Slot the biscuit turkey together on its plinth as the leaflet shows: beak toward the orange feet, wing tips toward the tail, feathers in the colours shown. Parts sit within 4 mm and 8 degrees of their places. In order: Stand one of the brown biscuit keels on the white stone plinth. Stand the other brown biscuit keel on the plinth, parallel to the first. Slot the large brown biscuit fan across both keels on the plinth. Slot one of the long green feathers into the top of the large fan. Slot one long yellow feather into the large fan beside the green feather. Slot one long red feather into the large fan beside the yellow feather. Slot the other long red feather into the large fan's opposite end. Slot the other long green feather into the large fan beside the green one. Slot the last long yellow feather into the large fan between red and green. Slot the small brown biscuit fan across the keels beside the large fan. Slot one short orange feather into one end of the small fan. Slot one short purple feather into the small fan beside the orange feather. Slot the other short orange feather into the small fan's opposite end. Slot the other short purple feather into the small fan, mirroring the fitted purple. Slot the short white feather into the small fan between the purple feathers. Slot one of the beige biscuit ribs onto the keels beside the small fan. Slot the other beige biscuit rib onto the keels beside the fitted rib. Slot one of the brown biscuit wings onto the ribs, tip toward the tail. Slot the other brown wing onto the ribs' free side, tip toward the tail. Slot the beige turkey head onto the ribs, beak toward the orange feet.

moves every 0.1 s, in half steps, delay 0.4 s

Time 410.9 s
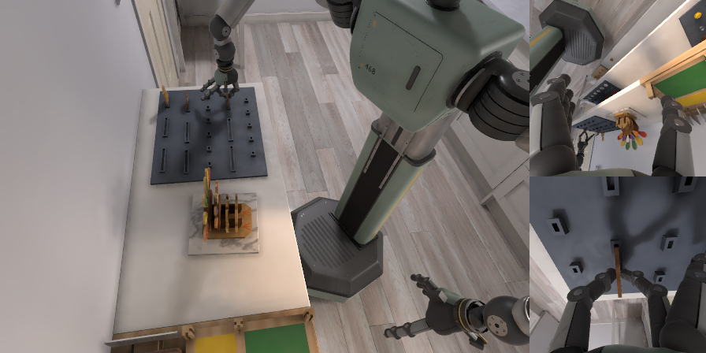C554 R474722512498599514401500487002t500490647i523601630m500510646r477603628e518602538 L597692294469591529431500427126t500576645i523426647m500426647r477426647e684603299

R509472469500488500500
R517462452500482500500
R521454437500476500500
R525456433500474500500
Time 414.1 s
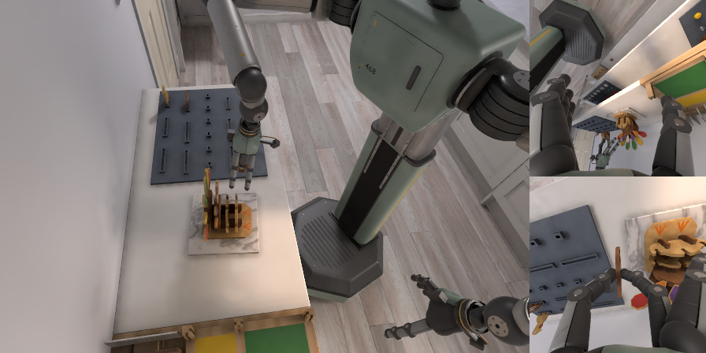C554 R495699402486599501497501400002t500490647i523601630m500510646r477603628e478596461 L597692293469591529431500427126t500576645i523426647m500426647r477426647e684602299

R487510475
R493506489
hold
hold
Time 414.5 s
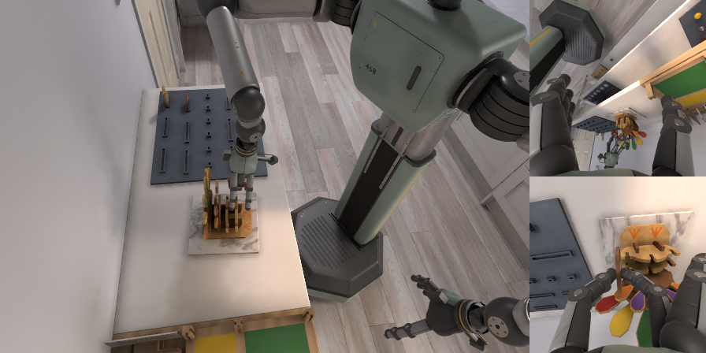C554 R493701386486599499506500400002t500490647i523601630m500510646r477603628e480598448 L597692293469590529431500427126t500576645i523426647m500426647r477426647e684602299

hold
hold
hold
R500498504
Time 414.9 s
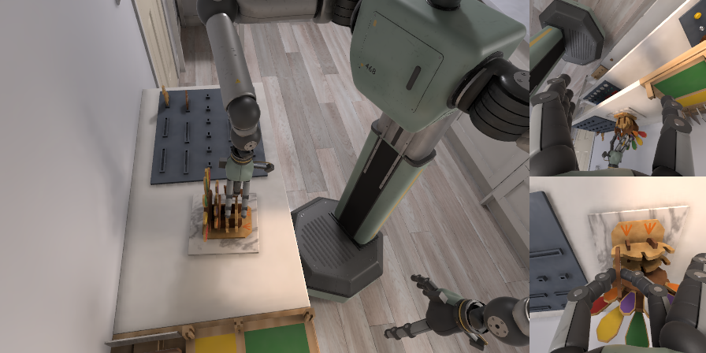C554 R491703383486599499506500400002t500490647i523601630m500510646r477603628e480599445 L597692293469590529431500427126t500576645i523426647m500426647r477426647e684602299

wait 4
R500498502500498500500
hold
hold
hold
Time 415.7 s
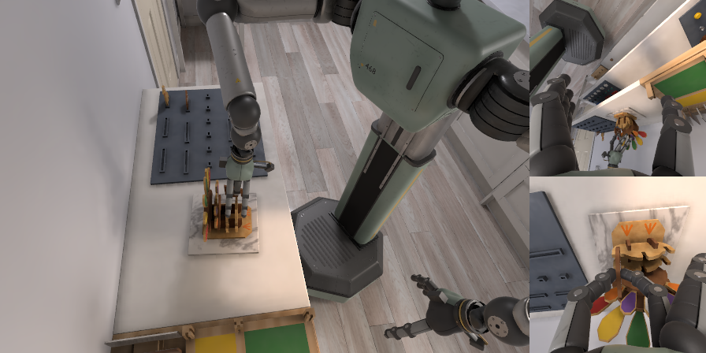C554 R491703383486599499506500400002t500490647i523601630m500510646r477603628e480599446 L597692293469590529431500427126t500576645i523426647m500426647r477426647e684602299

hold
R496500500504502502500
R492500499506502501500
R492502499506502501500
R492502501504502502500e506496481
R492504503
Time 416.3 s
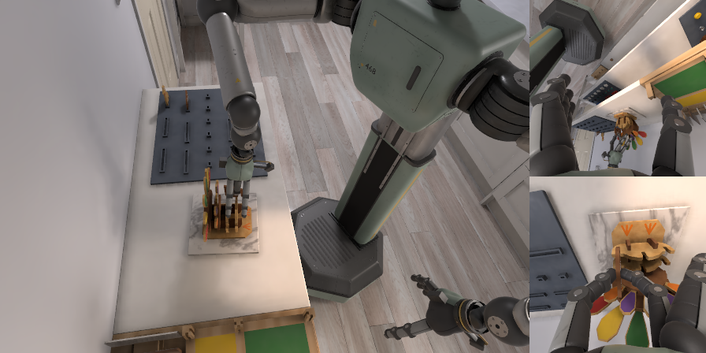C554 R491703383486599499507500400002t500490647i523601630m500510646r477603628e480599446 L597692293469590529431500427126t500576645i523426647m500426647r477426647e684602299

R494504503
R496504502
R498504502
R500506502
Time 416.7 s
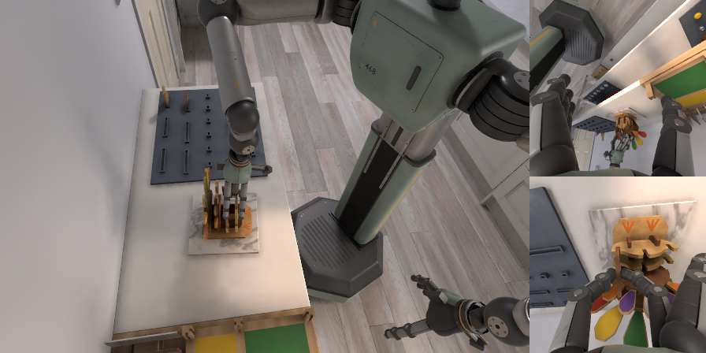C554 R489704382485599504505504400002t500490647i523601630m500510646r477603628e481598442 L597692293469590529431500427126t500576645i523426647m500426647r477426647e684603299

R502506502
R502508504
R502508504
R500510502
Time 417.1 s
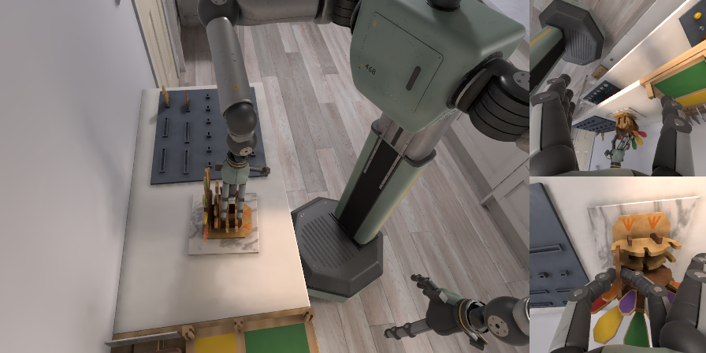C554 R488705382485599504505504400002t500490647i523601630m500510646r477603628e481599442 L597692293469590529431500427126t500576645i523426647m500426647r477426647e684603299

R500510502
R500510502
R500510502
R500510502
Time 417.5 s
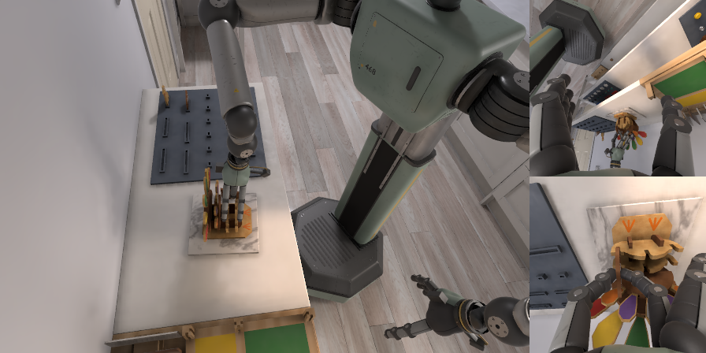C554 R488707382485599504505505400002t500490647i523601630m500510646r477603628e481600441 L597692293469590529431500427126t500576645i523426647m500426647r477426647e684603299

R500510504
R500510504
R500510504
R500510502
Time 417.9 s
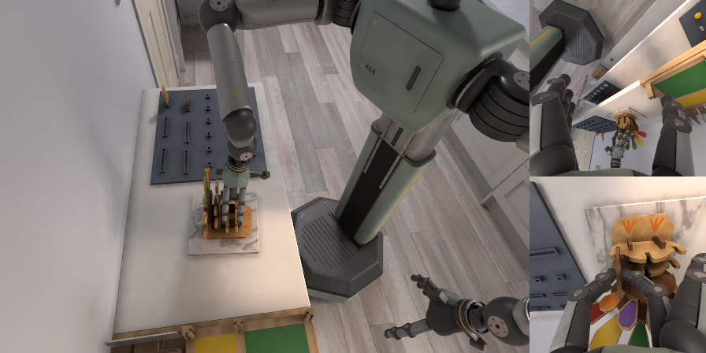C554 R488709382485599504505505400002t500490647i523601630m500510646r477603628e482602441 L597692293469590529431500427126t500576645i523426647m500426647r477426647e684603299

R500508502
R500506502
R500506502
R500506502
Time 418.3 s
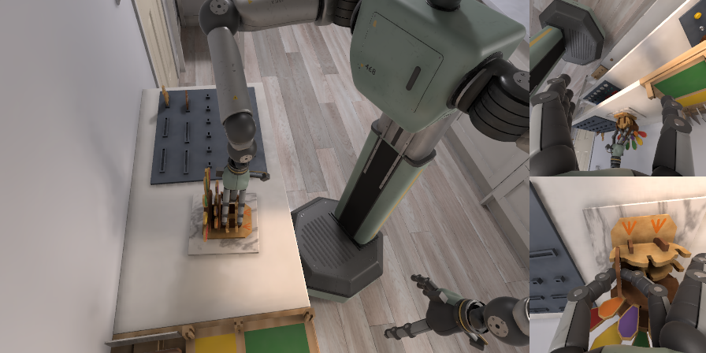C554 R488712382485599504505505400002t500490647i523601630m500510646r477603628e482603440 L597692293469590529431500427126t500576645i523426647m500426647r477426647e684603299

R500504502
hold
hold
hold
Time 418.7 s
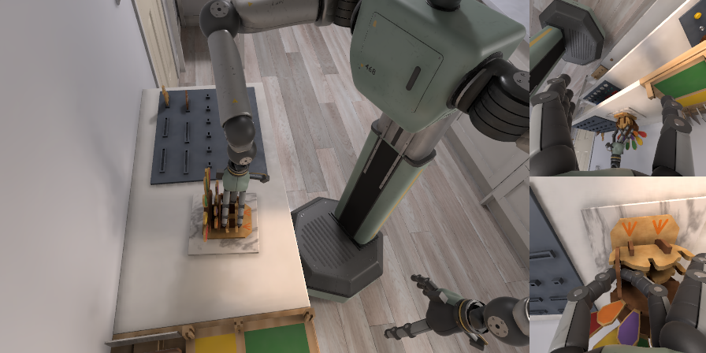C554 R488714382485599504505505400002t500490647i523601630m500510646r477603628e482605440 L597692293469590529431500427126t500576645i523426647m500426647r477426647e684603299

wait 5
Rt500496499i500503498m500503500
hold
Rt500496499i500502498m500503500
Rt500495499i500501499m500504500
Rt500494499m500503500
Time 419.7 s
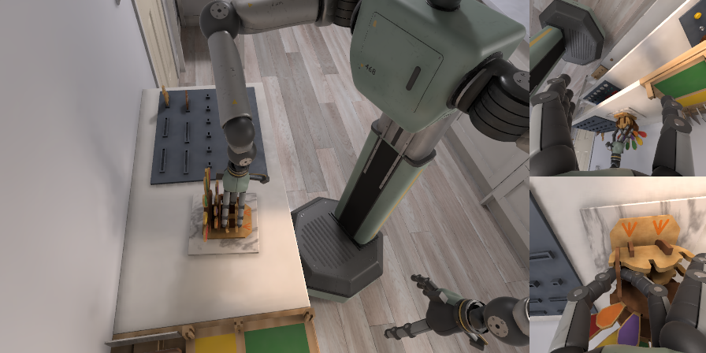C554 R488714382485599504505504400002t500490647i523602630m500510646r477603628e482605440 L597692293469590529431500427126t500576645i523426647m500426647r477426647e684603299

Rt500494500
Rt500494500
Rt500496500m500499500
hold
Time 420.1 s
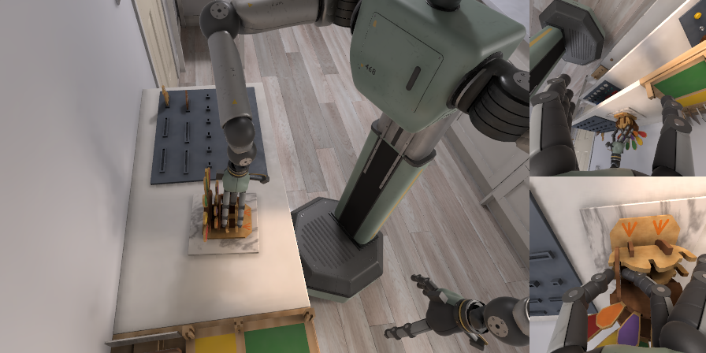C554 R488714382485599504505504400011t500485645i523604628m500514646r477603628e482605440 L597692293469590529431500427126t500576645i523426647m500426647r477426647e684603299

hold
R502492504
R502484504
R502474502
R504468504
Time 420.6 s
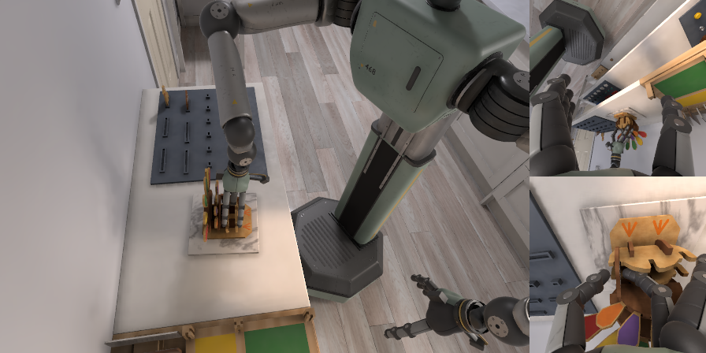C554 R488714382485599504505504400018t500479645i523603628m500515646r477603628e482605440 L597692293469590529431500427126t500576645i523426647m500426647r477426647e684603299

R507460509e498472502
R513458513
R516458518500502500500
R517464526500506500500e499468510
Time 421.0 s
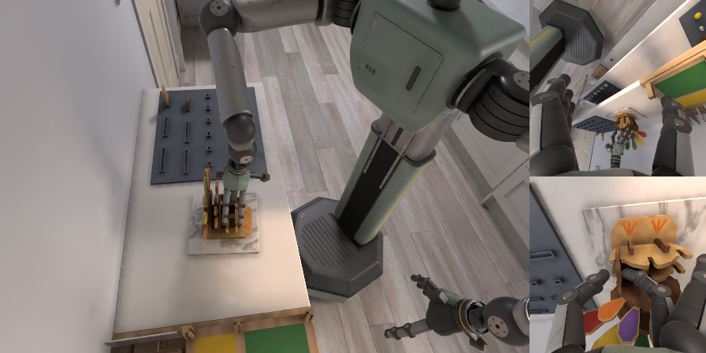C554 R488711382485599503505504400018t500479645i523603628m500514646r477603628e482603441 L597692293469590529431500427126t500576645i523426647m500426647r477426647e684603299

R518470534500510500500e499460512
R519476540500512500500
R514482537500512498500
R509488527502508498500
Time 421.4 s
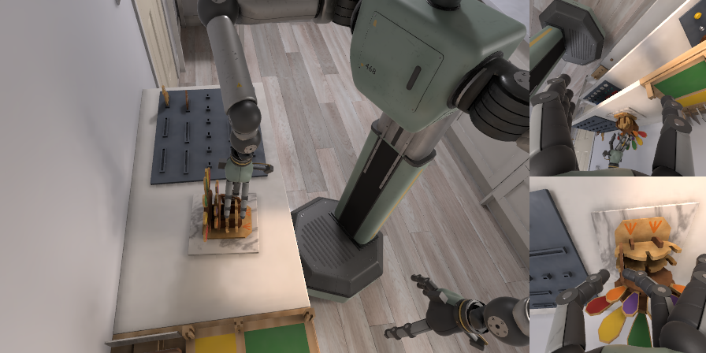C554 R490703384484599504505504400018t500479645i523603628m500514646r477603628e481598443 L597692293469590529431500427126t500576645i523426647m500426647r477426647e684602299

R506492513502504500500
R503498506
R502500504500500500500
hold
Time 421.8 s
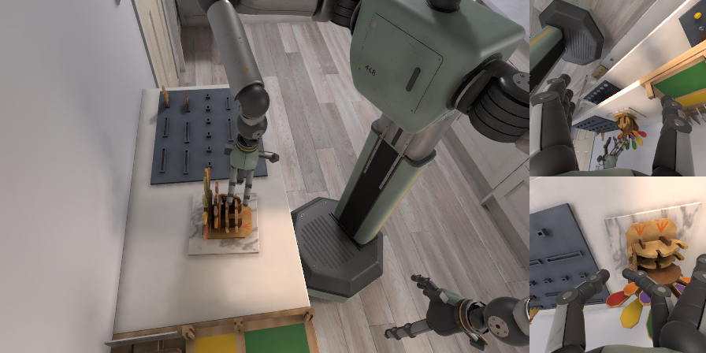C554 R494698392485599504496504400018t500479645i523603628m500514646r477603628e480592448 L597692293469590529431500427126t500576645i523426647m500426647r477426647e685603299

Rt500493500i500495504m500504500r500496504
Ri500493506r500493506
Ri500493506m500504500r500493506
Ri500493505m500505500r500493506
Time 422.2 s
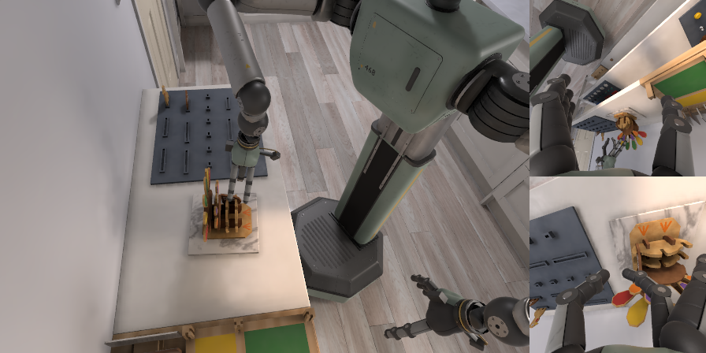C554 R495697393485599506495505400018t500479645i523603628m500514646r477603628e480591448 L597692293469590529431500427126t500576645i523426647m500426647r477426647e684603299

Rt500499500i500493505m500505500r500493505
Ri500493505m500505500r500493505
Ri500492505m500506501r500493505
Ri500492505r500492505
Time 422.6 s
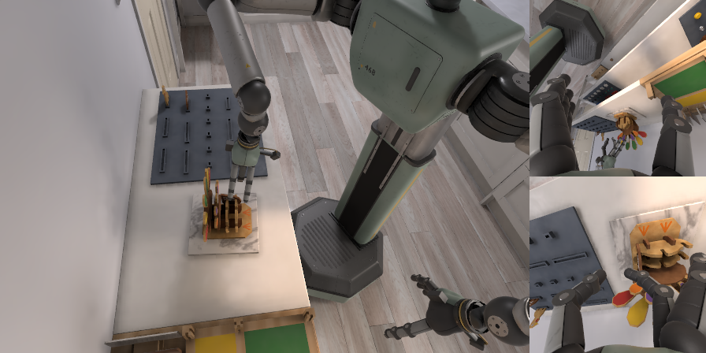C554 R495697393485599505495505400027t500473645i523598633m500518646r477598633e480591448 L597692293469590529431500427126t500576645i523426647m500426647r477426647e685603299

Ri500492504m500503500r500492505
Ri500492504r500492504
Ri500492504r500492504
Ri500492504r500492504
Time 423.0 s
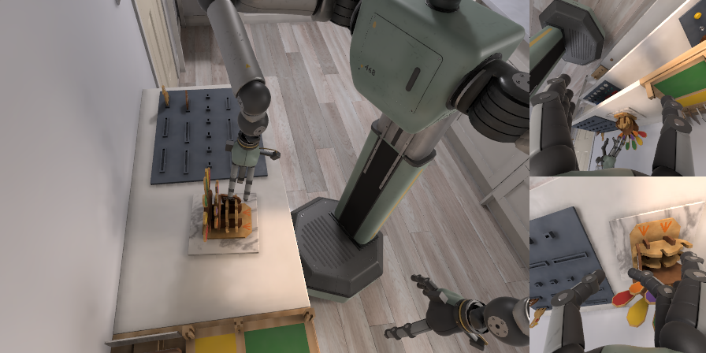C554 R495697393485599505495505400034t500472645i523589639m500524646r477590639e480591448 L597692293469590529431500427126t500576645i523426647m500426647r477426647e685603299

Ri500492503r500492504
R501498506i500492503r500492503
R496498521500506500500i500492503r500493503
R491500543498512500500i500492503r500494502e494496535
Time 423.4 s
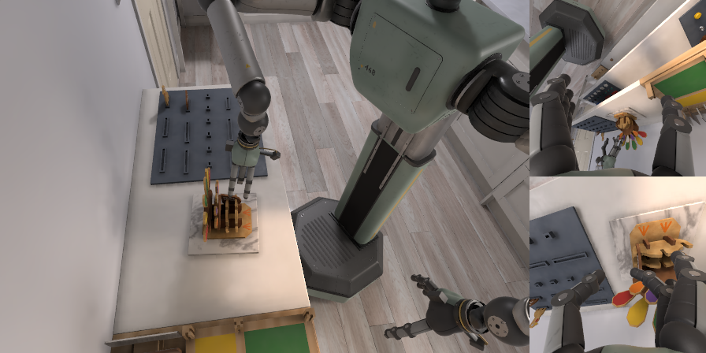C554 R495697393485599505495505400037t500472645i523579644m500526647r477580645e480591448 L597692293469590529431500427126t500576645i523426647m500426647r477426647e685603299

R485500568498520500500i500492503r500495502
R482500589498526500500i500491502
R483500598498526500500i500493502r500497501
R480498597498526500500i500494501r500499500
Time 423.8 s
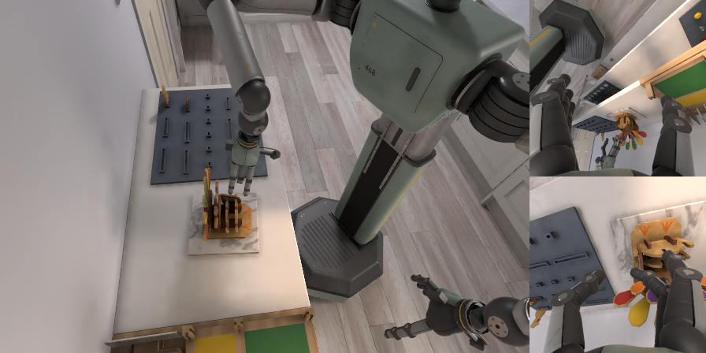C554 R494697395485599506493505400037t500472645i523570648m500526647r477571649e480591450 L597692293469590529431500427126t500576645i523426647m500426647r477426647e685603299

R478502591500528500500i500495501e508500588
R473504587500528500500i500497500r500499500
R465504582500530500500i500497500r500498500
R457504581500532500500
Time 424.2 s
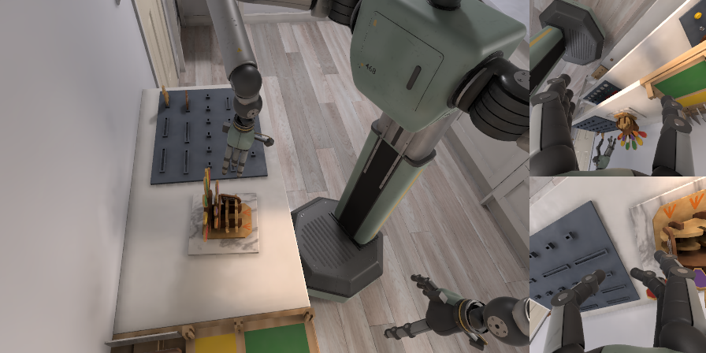C554 R491697412486599507476503403036t500472645i523560651m500526647r477566651e478591467 L597692294469590529431500428126t500576645i523426647m500426647r477426647e684602299

R450508580498532500500i500497500r500498500e525506580
R450508578498532500500i500497500r500497500
R450506578498532500500r500497501
R454506575500532500500i500497500r500496501
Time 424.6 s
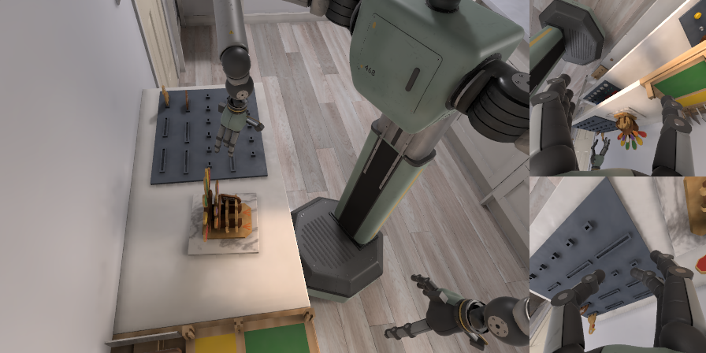C554 R485698431488599509456503410037t500472645i523555652m500526647r477564651e481592488 L597692293469590529431500427126t500576645i523426647m500426647r477426647e685604299

R454504575500532502500
R454504575500530502500i500498500r500498500
R452506578498532500500i500498500r500499500e527504541
R452508576498532500500i500498500r500499500
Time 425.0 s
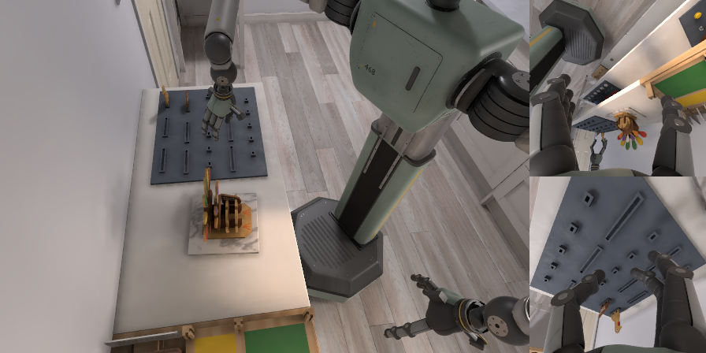C554 R474700448491599510435502424037t500472645i523552652m500526647r477561651e488595505 L597692294469590529431500427126t500576645i523426647m500426647r477426647e684603299

R452508576498532502500r500498500
R456508575498530502500i500498500
R452508574500530500500
R446510572500528500500r500498500
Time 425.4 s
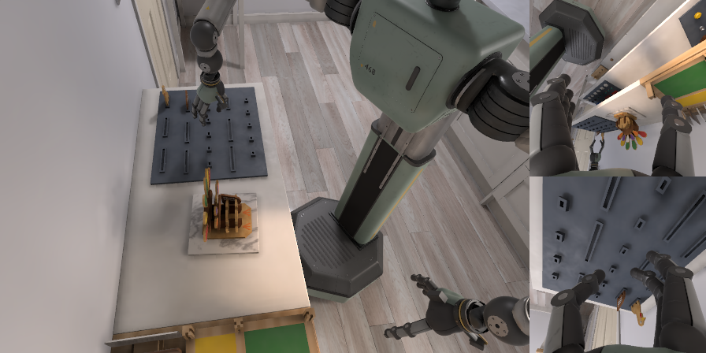C554 R464701464493599511419501441037t500472645i523550652m500526647r477558652e494597516 L597692294469590529431500427126t500576645i523426647m500426647r477426647e684603299

R439516571498524502500i500498499
R437522569500522502500
R437524567500520502500i500498499r500498500
R442524561500518500500i500497499
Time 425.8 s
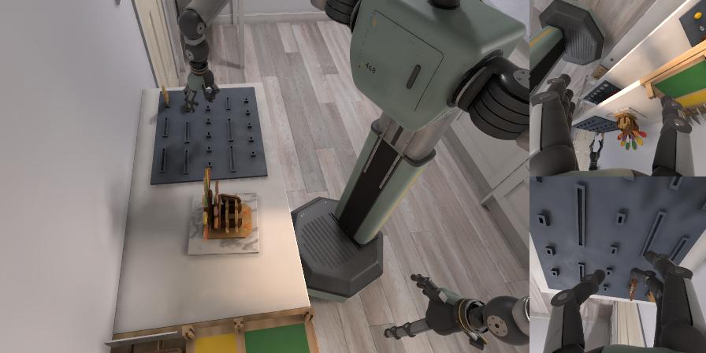C554 R454703481496599512407501462037t500472645i523548652m500526647r477556652e499598522 L597692294469591529431500427126t500576645i523426647m500426647r477426647e684602299

R454528553500516500500
R464532540500510502500i500497499r500498500
R479530528i500497499
R488522517i500497499e493520489
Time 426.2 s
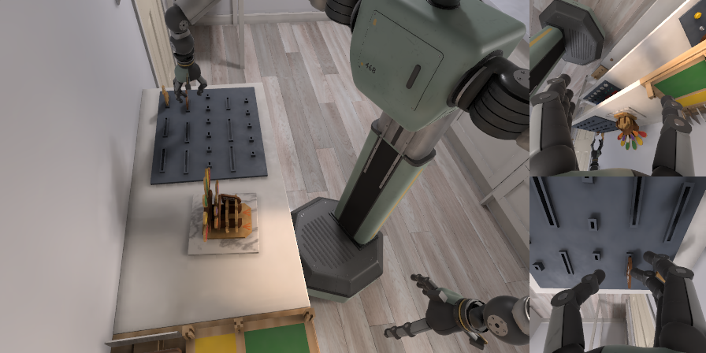C554 R440708496498599512402500478037t500472645i523545651m500526647r477554652e497600520 L597692294469591529431500427126t500576645i523426647m500426647r477426647e684602299

R495512509i500497499r500498500
Ri500497499
Ri500497499
Ri500497499r500499499
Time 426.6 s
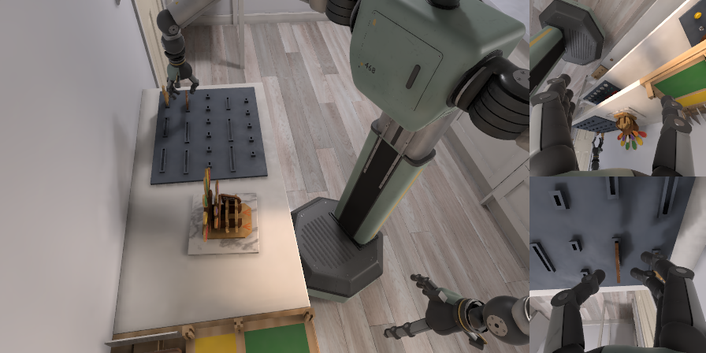C554 R432715505499599512401501486037t500472645i523541650m500526647r477552652e493603514 L596692294469591529431500427126t500576645i523426647m500426647r477426647e684602299

Ri500497499
Ri500497499r500498499
R502498500i500497499r500497500
R504498500r500496500
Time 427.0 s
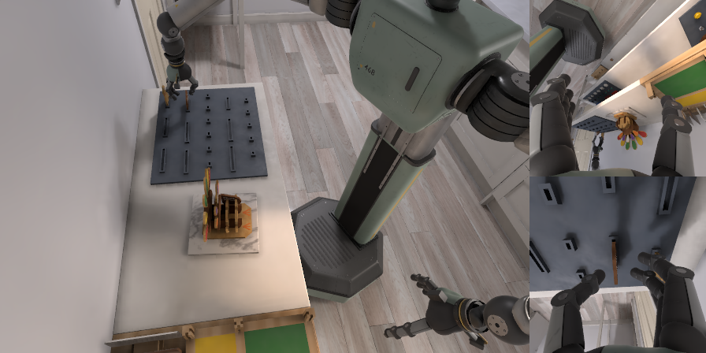C554 R431716506498599512401500486037t500472645i523536648m500526647r477549651e493605514 L597692294469591529431500427126t500576645i523426647m500426647r477426647e685604299

hold
R502498500
Rr500498499
R502498500
Rr500498499
Rr500497499
Rr500497499
Rr500497499
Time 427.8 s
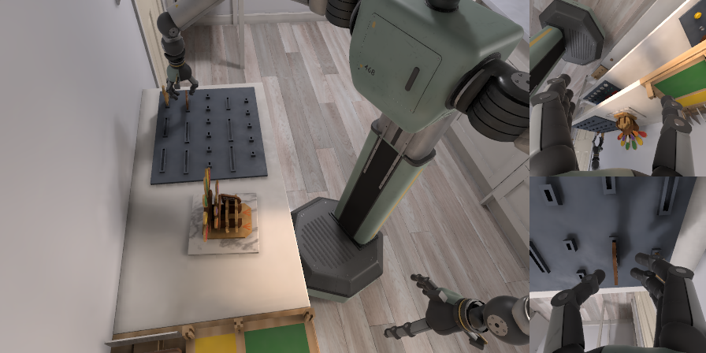C554 R431716506498599512401500486037t500472645i523533647m500526647r477543650e493605514 L597692294469591529431500427126t500576645i523426647m500426647r477426647e684604299

Rr500497499
R502500502r500497499
R504506502500502500500r500497499
R504512502r500497499
R504518502r500497499
R506520503500502500500r500497499
R504520504r500497499
R502516502
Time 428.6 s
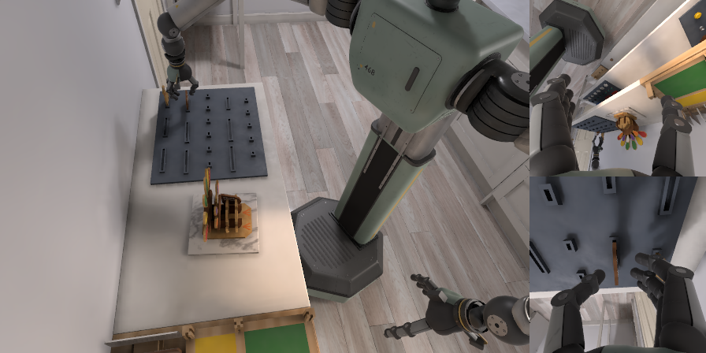C554 R431717506499599512401500487037t500472645i523533647m500526647r477537648e493605514 L597692294469591529431500427126t500576645i523426647m500426647r477426647e684604299

R502510500
R502506500
hold
hold
